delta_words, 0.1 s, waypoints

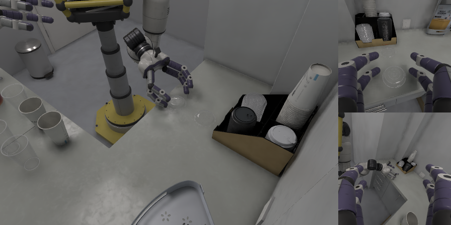R -469 388 804, 96 27 7, 17 -37 -91, 202, tips 29 -117 235, 29 116 235, -29 116 235, -29 -116 235. L 20 746 761, 58 38 -72, -78 0 -63, 103, tips 29 64 235, 29 -65 234, -29 -64 234, -29 65 234. Camera 813, -1 76 66, 100 2 0

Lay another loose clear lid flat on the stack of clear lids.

R right 0 L down 17 near 1 tipaway 0 open 1t500500500i500500500m500500500r500500500
